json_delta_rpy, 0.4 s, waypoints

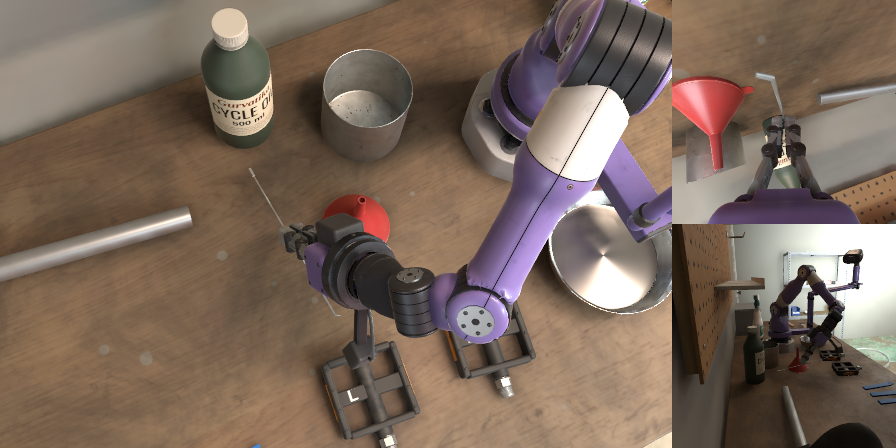R 322 29 67, 21 -66 -72, 96 2 26, 1. Camera 413 236 739, -19 -28 -94, -90 43 5

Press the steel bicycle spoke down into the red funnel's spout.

{"arm": {"position": {"x": -19.0, "y": 3.3, "z": 40.8}, "rotation": {"roll": 13.7, "pitch": -12.3, "yaw": -18.6}, "grip": 0.00}}
